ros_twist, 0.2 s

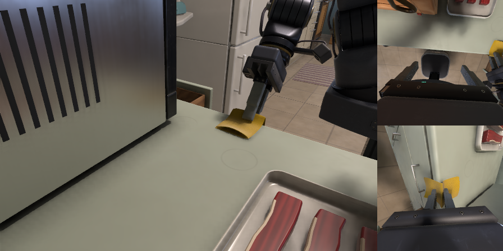R 442 -315 887, 61 0 -79, 79 0 61, 18. L 444 -45 1054, 0 0 -100, 0 -100 0, 110. Camera 902 -153 1130, -72 -48 -49, -57 82 2

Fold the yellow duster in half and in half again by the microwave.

right_twist: {linear: {x: -0.004, y: -0.003, z: 0.004}, angular: {x: -0.02, y: 0.01, z: 0.00}}
right_gripper: {position: 0.014}
left_twist: {linear: {x: 0.000, y: 0.000, z: 0.000}, angular: {x: 0.00, y: 0.00, z: 0.00}}
left_gripper: {position: 0.110}
